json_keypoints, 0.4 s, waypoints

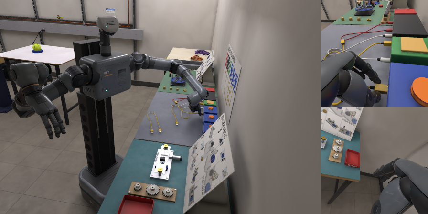R 370 -525 316, 0 0 -100, 100 0 0, 96, tips 17 -13 122, 29 106 123, 6 107 125, -18 107 121. L 516 418 46, 33 39 -86, 84 -53 9, 1, tips 13 -37 122, 25 -64 126, 6 -45 63, -14 -43 56. Base. Camera 1128 -826 789, -54 70 -46, 78 63 4
{"right": {"points": [370.1, -525.3, 435.7, 312.0, -525.3, 315.8, 428.0, -525.3, 315.7], "thumb": [16.9, -12.6, 122.0], "index": [29.1, 106.0, 123.5], "middle": [5.6, 106.9, 124.6], "ring": [-18.0, 106.8, 121.1]}, "left": {"points": [475.9, 371.3, 149.2, 524.8, 412.4, 47.1, 507.2, 423.4, 45.2], "thumb": [13.2, -37.3, 122.4], "index": [25.0, -64.1, 125.7], "middle": [5.6, -45.1, 63.2], "ring": [-13.6, -43.3, 56.3]}, "base": [0.0, 0.0, 0.000]}

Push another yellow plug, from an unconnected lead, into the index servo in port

{"right": {"points": [370.0, -525.5, 435.5, 312.0, -525.5, 315.5, 428.0, -525.5, 315.5]}, "left": {"points": [458.1, 360.2, 170.2, 511.2, 398.0, 68.2, 485.2, 414.7, 65.6], "thumb": [15.6, -28.2, 122.9], "index": [25.1, -67.2, 125.0], "middle": [5.6, -44.5, 68.9], "ring": [-13.6, -42.2, 61.5]}, "base": [-0.1, 0.0, 0.000]}
